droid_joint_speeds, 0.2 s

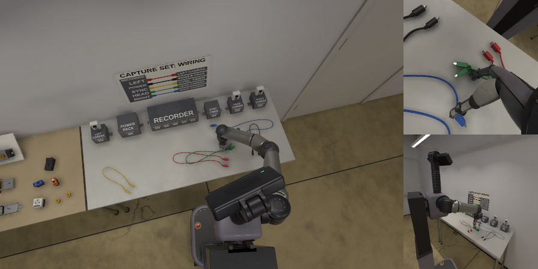R joints 77 13 66 64 88 68 65, 523 -43 35, 55 -20 -81, -82 7 -57, 80, tips 13 -11 103, 19 83 106, 6 81 106, -9 34 56. Torso joints 829. Base. Camera -25 154 1514, 37 -3 -93, -5 -100 1

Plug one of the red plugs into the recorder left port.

[0.03, -0.23, -0.02, -0.25, 0.78, 0.79, -0.07, 0.00, 0.000, 0.000, 0.000, 0.004, 0.012, -0.007, -0.002, 0.021, -0.008, 0.000, 0.000, 0.000, -0.001, 0.000, 0.000, 0.00]
